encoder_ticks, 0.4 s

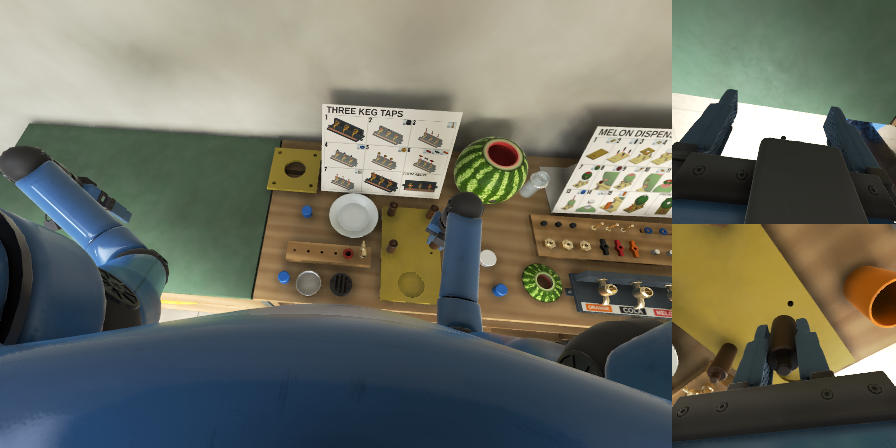R joints 7 0 93 0 -93 -160, 432 -262 109, 0 -1 -100, -45 -89 1, 27. L joints 55 27 79 0 -106 -55, 375 636 238, 0 0 -100, 0 -100 0, 94. Torso joints 832. Base. Camera 89 5 954, 40 4 -91, 9 -100 0
2130,2047,3106,2044,989,224,27,2674,2357,2943,2048,844,1422,94,832,0,0,2048

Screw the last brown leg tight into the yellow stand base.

2147,2041,3082,2044,1021,162,23,2674,2356,2944,2048,843,1422,94,832,0,0,2048
